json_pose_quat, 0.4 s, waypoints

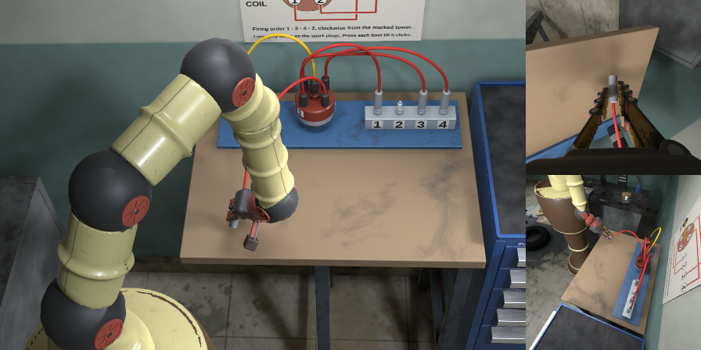R 450 -244 985, 51 29 -81, 14 90 41, 16. Camera -588 -288 2455, 61 -1 -79, -11 -99 -7
{"arm": {"position": [0.450, -0.244, 0.985], "rotation": [0.245, 0.123, 0.944, 0.185], "gripper": 0.016}}

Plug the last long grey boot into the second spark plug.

{"arm": {"position": [0.491, -0.379, 1.025], "rotation": [0.266, -0.018, 0.963, 0.049], "gripper": 0.000}}
